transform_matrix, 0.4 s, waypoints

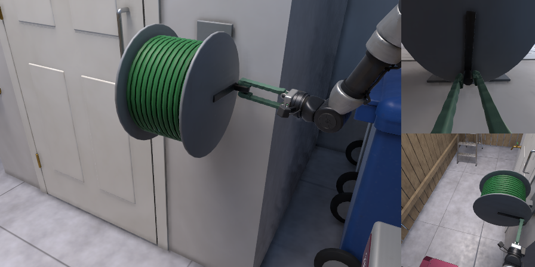R 536 -514 924, 99 -16 3, 1 20 98, 22. Camera 225 338 1253, 41 -78 -47, -88 -48 2
matrix: 0.161 0.007 0.987 0.536 0.966 0.202 -0.159 -0.514 -0.200 0.979 0.026 0.924; gripper: 0.022

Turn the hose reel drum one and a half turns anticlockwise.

matrix: 0.158 0.003 0.987 0.535 0.700 0.705 -0.114 -0.477 -0.696 0.710 0.109 1.016; gripper: 0.016
